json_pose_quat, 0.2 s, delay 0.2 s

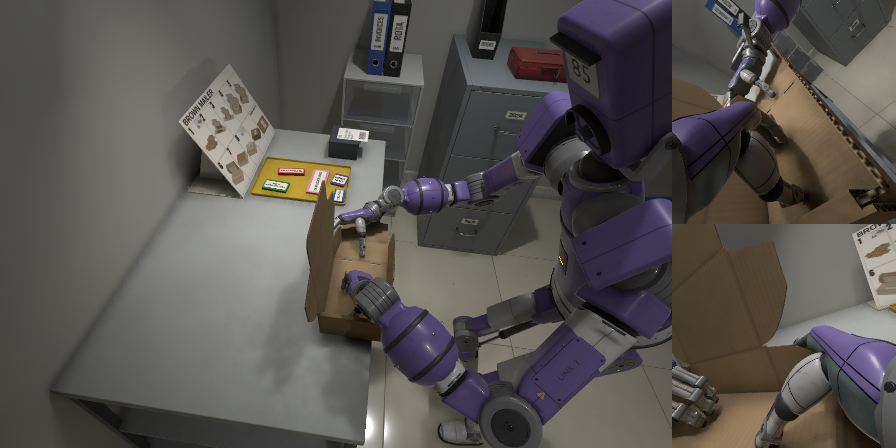R 553 -84 29, 16 87 -47, 96 -4 27, 96, tips 17 -15 121, 22 98 126, 4 100 125, -13 100 122. L 506 85 18, 29 -2 -96, -2 100 -3, 64, tips 14 -7 124, 21 -85 125, 4 -85 125, -12 -86 121. Base. Camera 519 595 805, 6 -70 -71, -99 -12 4
{"right": {"position": [0.553, -0.084, 0.029], "rotation": [0.266, -0.567, -0.642, -0.442], "gripper": 0.096, "thumb": [0.017, -0.015, 0.121], "index": [0.022, 0.098, 0.126], "middle": [0.004, 0.100, 0.125], "ring": [-0.013, 0.100, 0.122]}, "left": {"position": [0.506, 0.085, 0.018], "rotation": [0.146, -0.012, 0.989, -0.012], "gripper": 0.064, "thumb": [0.014, -0.007, 0.124], "index": [0.021, -0.085, 0.125], "middle": [0.004, -0.085, 0.125], "ring": [-0.012, -0.086, 0.121]}, "base": [0.000, 0.000, 0.000]}

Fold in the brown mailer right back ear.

{"right": {"position": [0.555, -0.108, 0.044], "rotation": [0.423, -0.617, -0.595, -0.294], "gripper": 0.092, "thumb": [0.015, -0.006, 0.124], "index": [0.021, 0.099, 0.126]}, "left": {"position": [0.507, 0.087, 0.003], "rotation": [0.141, -0.012, 0.990, -0.015], "gripper": 0.049, "thumb": [0.019, -0.013, 0.125]}}
